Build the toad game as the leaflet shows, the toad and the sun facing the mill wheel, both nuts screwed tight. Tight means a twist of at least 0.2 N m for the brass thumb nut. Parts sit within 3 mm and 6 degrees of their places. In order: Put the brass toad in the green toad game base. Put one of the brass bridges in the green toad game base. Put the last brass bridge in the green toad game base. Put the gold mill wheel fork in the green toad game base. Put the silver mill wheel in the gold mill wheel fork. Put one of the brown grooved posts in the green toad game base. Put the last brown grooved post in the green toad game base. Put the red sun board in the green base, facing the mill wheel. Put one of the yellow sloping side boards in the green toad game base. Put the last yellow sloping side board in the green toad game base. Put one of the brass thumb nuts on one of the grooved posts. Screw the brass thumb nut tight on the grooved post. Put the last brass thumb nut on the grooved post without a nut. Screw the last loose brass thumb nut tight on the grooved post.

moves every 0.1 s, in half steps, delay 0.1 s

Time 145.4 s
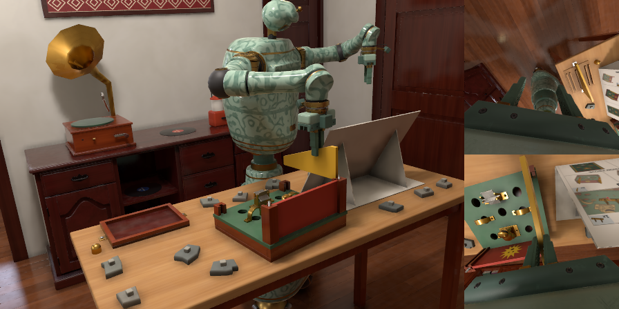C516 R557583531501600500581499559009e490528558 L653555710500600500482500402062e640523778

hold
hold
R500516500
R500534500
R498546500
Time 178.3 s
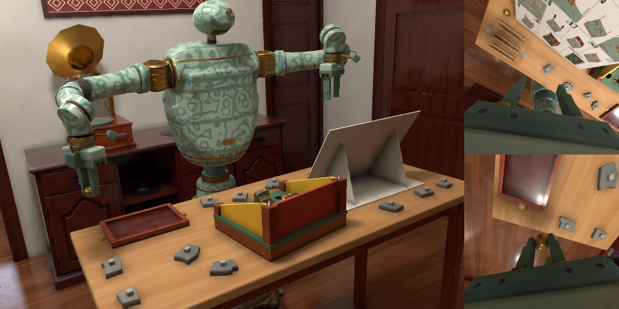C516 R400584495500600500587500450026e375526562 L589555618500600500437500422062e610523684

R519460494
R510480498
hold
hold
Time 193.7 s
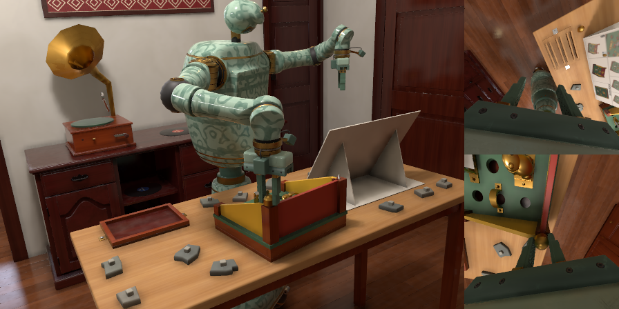C516 R516594475500600501570501429026e460530519 L614555676500600500485500401062e599523743

R498498502498614500500
R498498502500616500500
R497498503500614500500e503490497
R497498503498614500500
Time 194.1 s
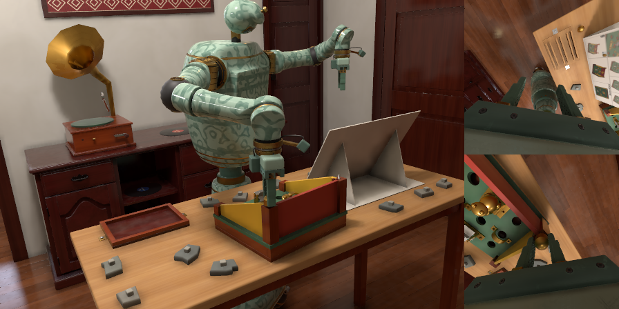C516 R516594475500600501494501400026e460529519 L614555676500600500485500401062e599523743

R497498503498614500500
R497498505500614502500
R499498504500614500500
R499498504500614500500
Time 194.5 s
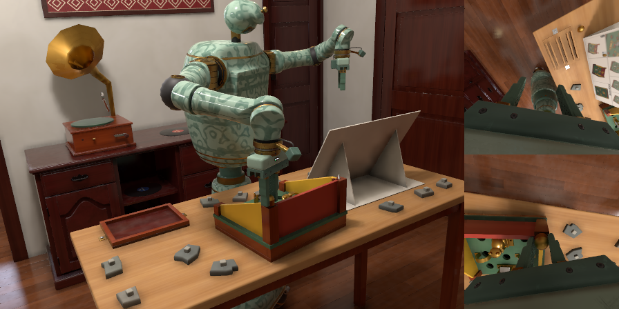C516 R515594475499600501422500437026e460528519 L614555676500600500485500401062e599523743

R499498504500614500500
R499498504500616500500
R499498504498616500500e503490497
R499496504498614502500
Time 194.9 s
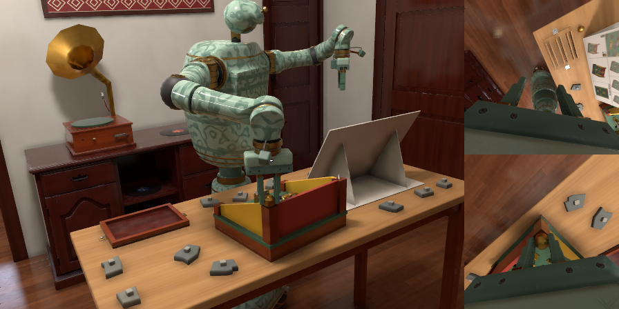C516 R515594475500600500403500525026e460527519 L614555676500600500485500401062e599523743

R499496504500614500500
R499496504500616500500
R498496502500598500500
R498496502500554500500
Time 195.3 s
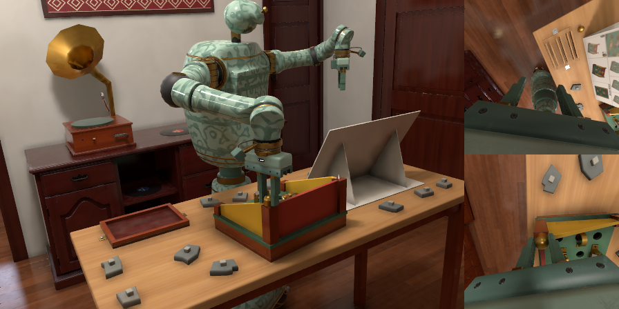C516 R515594475499600501444499583026e460526519 L614555676500600500485500401062e599523743

hold
hold
R498496502500498500509
hold
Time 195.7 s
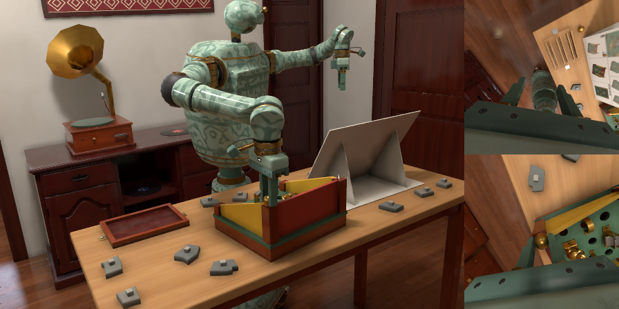C516 R515594475499600501457499590027e460526519 L614555676500600500485500401062e599523743

R500498502500496500500
R500500502500462500500
R500500500500418500500
R500498500502392500500
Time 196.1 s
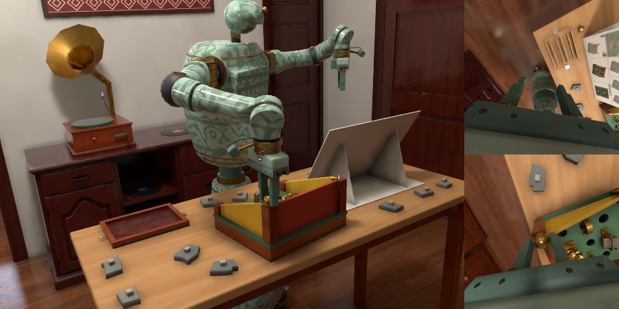C516 R515593475499600501433499574035e460526519 L614555676500600500485500401062e599523743

R498500500502388500500
R498500500502386500500e500498500
R500500500502386500500
R500498502502386500500
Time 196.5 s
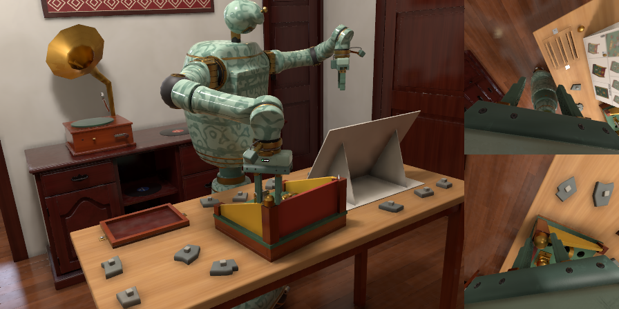C516 R515594475499600501401499511035e460527519 L614555676500600500485500401062e599523743

R498500502502386500500
R500498500502386498500
R500498500502386500500
R500500500500386500500
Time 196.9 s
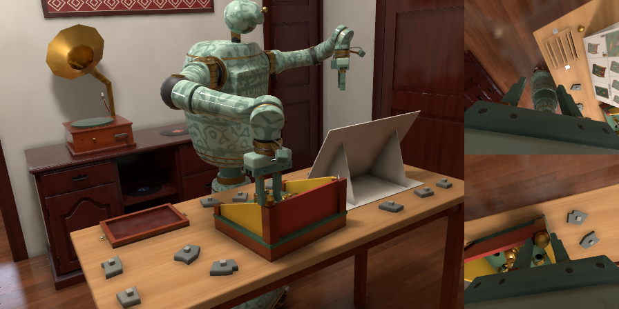C516 R515593475500600501425501434035e460528519 L614555676500600500485500401062e599523743

R500500500500386500500
R498500500502386500500
R498498500502386500500e500498500
R500500500502386500500
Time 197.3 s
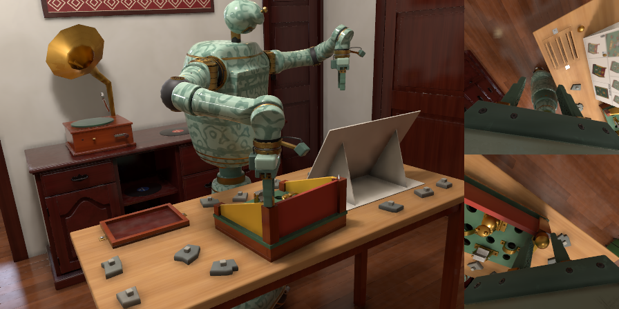C516 R515594475499600501508501400035e460529519 L614555676500600500485500401062e599523743

R500498500502384498500
R498500502502386498500
R498500500500386500500
R500500500500386500500
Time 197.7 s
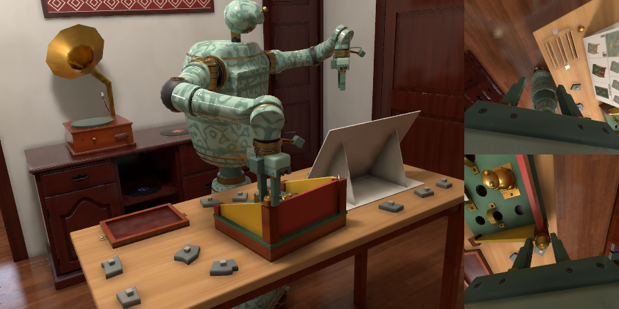C516 R515594475499600501580501439035e459530519 L614555676500600500485500401062e599523743

R500498500502386500500
R500498500502386500500
R500498500502386498500e498498500
R498500500502386498500
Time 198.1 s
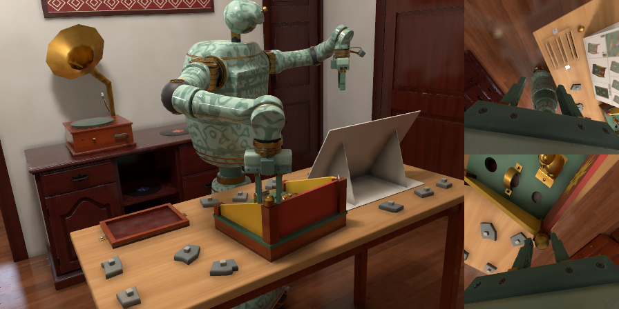C516 R515593475499600501600501508035e460531519 L614555676500600500485500401062e599523743

R498500500500386498500
R498500502500386500500
R500500502502388500500
R500500500502424500500
